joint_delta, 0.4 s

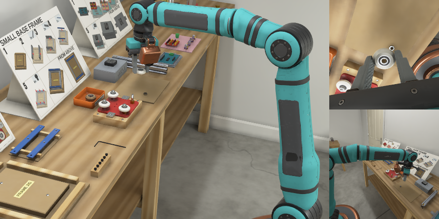R joints 12 9 89 0 82 -147, 737 -143 105, 0 0 -100, -71 -70 0, 38. Camera -22 1575 944, 31 -82 -47, -92 -39 7

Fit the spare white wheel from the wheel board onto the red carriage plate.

R408458551500492587494
